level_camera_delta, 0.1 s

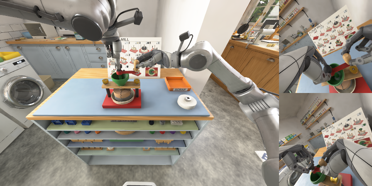R -5 164 408, -93 34 -13, -14 0 99, 17, tips 15 31 134, 26 65 135, 6 63 135, -11 47 60. L -95 163 393, 0 100 0, 24 0 -97, 14, tips 15 -30 134, 17 -72 136, 7 -49 68, -12 -46 60. Camera 385, 0 63 77, 100 0 0

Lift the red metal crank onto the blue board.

R499500499500500500485t500512497i499493498m500496499r500499500 L500499500500500500501t500501500i500499500m500500500r500500500
